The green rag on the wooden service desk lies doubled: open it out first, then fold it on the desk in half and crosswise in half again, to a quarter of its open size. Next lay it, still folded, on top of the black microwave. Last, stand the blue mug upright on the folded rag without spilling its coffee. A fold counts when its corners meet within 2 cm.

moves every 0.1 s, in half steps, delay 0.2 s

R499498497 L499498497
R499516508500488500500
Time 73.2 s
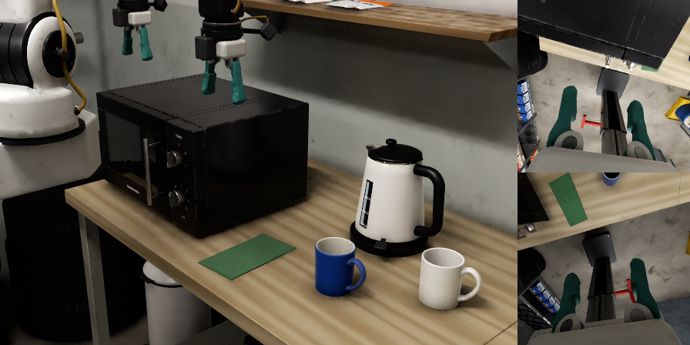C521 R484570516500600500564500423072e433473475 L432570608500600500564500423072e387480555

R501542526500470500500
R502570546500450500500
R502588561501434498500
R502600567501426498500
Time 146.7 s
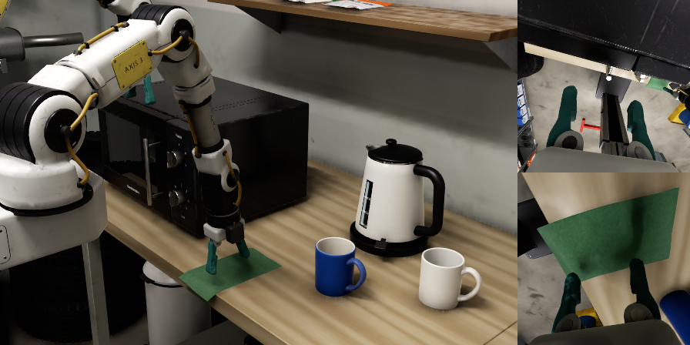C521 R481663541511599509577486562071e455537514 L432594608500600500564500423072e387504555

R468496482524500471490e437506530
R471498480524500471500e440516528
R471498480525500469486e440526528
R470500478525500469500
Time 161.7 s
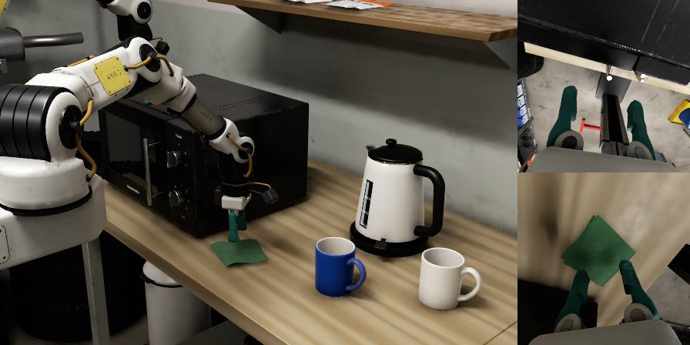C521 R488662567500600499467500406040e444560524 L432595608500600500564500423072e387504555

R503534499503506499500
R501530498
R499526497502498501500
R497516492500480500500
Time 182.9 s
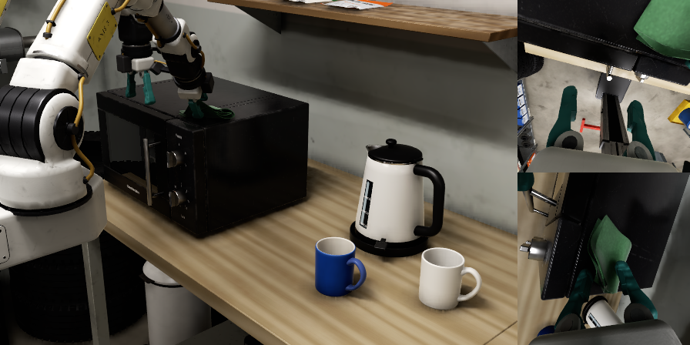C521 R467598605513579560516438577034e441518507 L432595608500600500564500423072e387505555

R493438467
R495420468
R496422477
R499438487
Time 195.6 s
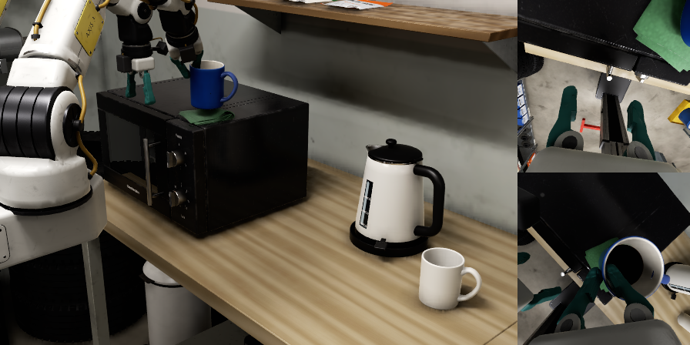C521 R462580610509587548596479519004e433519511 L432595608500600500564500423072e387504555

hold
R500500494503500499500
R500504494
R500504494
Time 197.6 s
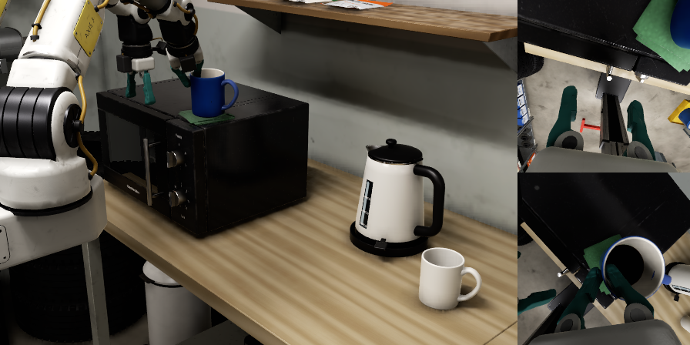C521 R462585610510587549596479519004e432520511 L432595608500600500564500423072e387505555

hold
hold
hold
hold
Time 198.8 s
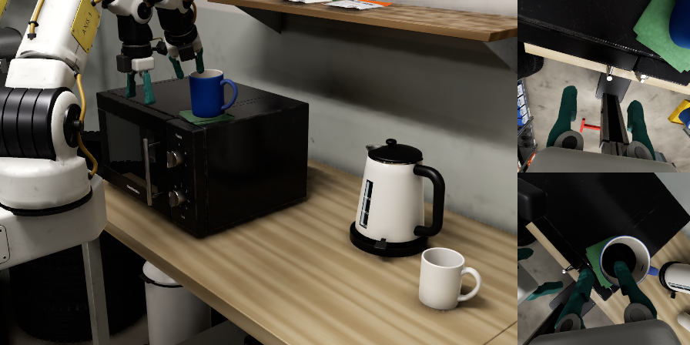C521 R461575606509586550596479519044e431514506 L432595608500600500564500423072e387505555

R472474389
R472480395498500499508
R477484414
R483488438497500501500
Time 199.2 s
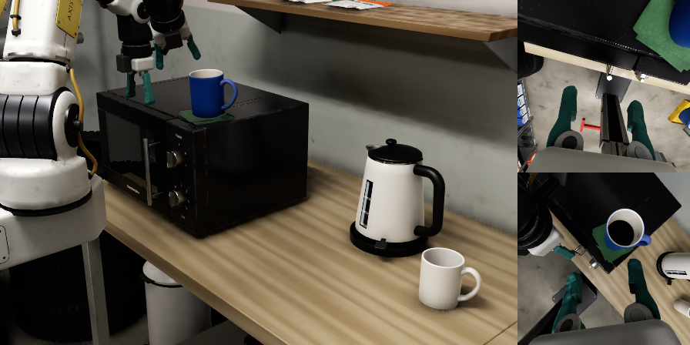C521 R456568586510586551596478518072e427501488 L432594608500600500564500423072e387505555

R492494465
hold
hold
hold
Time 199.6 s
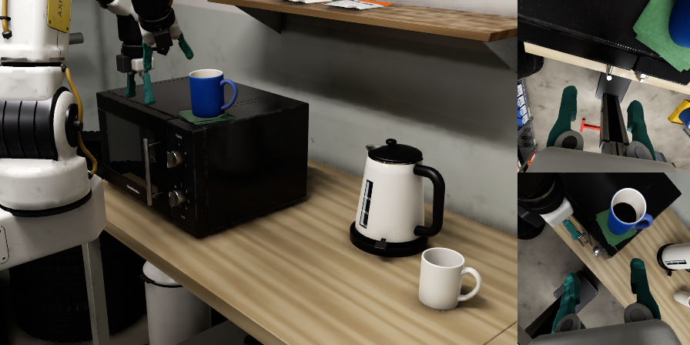C521 R454567578510586550596479518072e426499480 L432595608500600500564500423072e388505555

hold
R498498495
hold
hold
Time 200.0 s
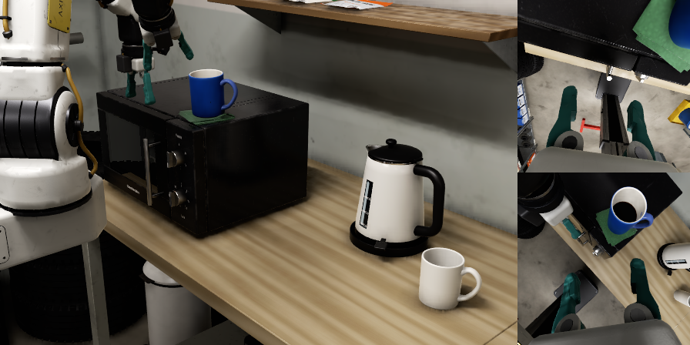C521 R454567578510586549596479519072e426499480 L432595608500600500564500423072e387505555

hold
hold
hold
hold
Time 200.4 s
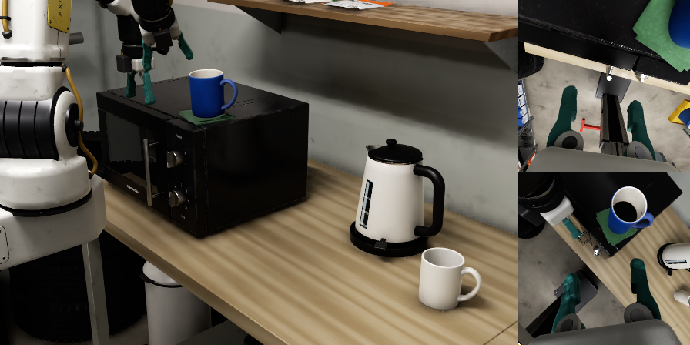C521 R454567578510586549596479519072e426499480 L432595608500600500564500423072e387505555

hold
hold
hold
hold
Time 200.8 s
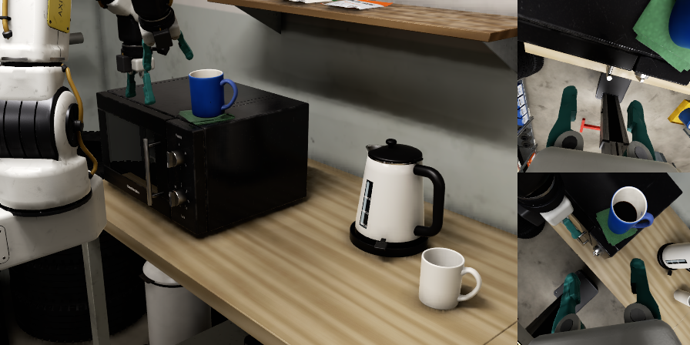C521 R454567578510586549596479519072e426499480 L432595608500600500564500423072e387505555

hold
hold
hold
hold
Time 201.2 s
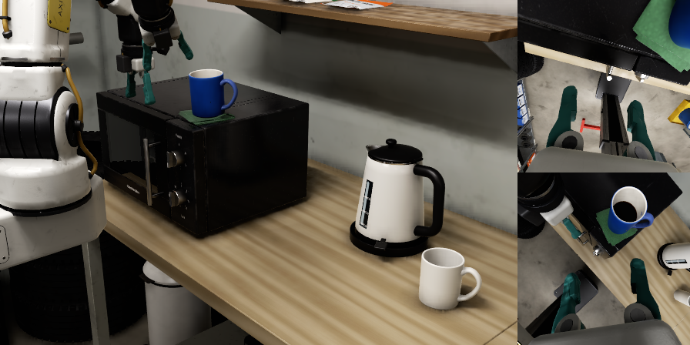C521 R454567578510586549596479519072e426499480 L432595608500600500564500423072e387505555

done
